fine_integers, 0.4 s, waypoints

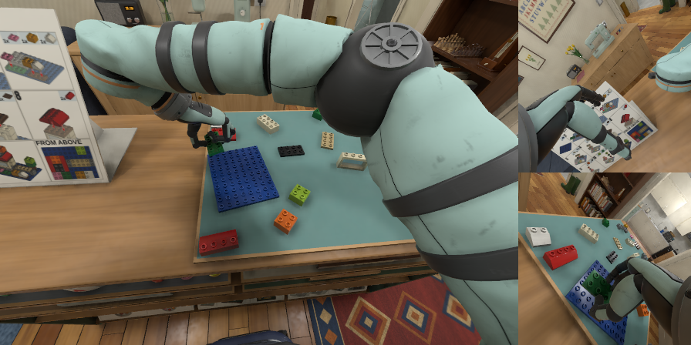R 562 22 67, 0 1 -100, 17 -99 -1, 13, tips 14 20 91, 14 56 92, 5 36 61. L 504 271 333, 0 0 -100, -100 0 0, 81, tips 13 10 103, 18 -89 104, 3 -90 105. Base. Head -9 32. Camera 252 -17 345, 62 -12 -77, -14 -99 5
56167,2244,6699,-31219,-2699,-12,1328,1407,2028,9068,1430,5602,9190,539,3631,6120,50429,27073,33331,-22204,22206,80,8060,1270,1031,10332,1783,-8903,10426,347,-8952,10525,0,0,0,-1494,5511

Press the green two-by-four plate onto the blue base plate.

56084,2805,6710,-31274,-2716,-23,1275,1407,2078,9036,1441,5479,9128,540,3640,6072,50360,27803,33191,-22240,22220,10,8060,1270,1031,10332,1783,-8903,10426,347,-8952,10525,-3,34,7,-1487,5507
